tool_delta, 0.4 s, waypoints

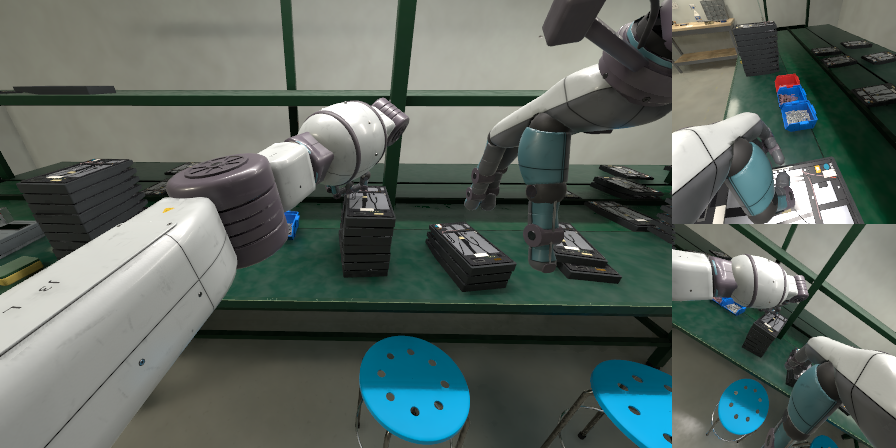R 205 151 294, 0 100 0, 2 0 100, 119, tips 21 -13 152, 30 130 154, 6 130 155. L 43 305 774, 19 89 41, 97 -25 8, 5, tips 24 -40 133, 26 -77 135, 9 -54 93. Camera 507, 0 47 88, 100 0 0

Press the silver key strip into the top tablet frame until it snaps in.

R500500500 L499505502500500500501t500500500i500500500m499500500
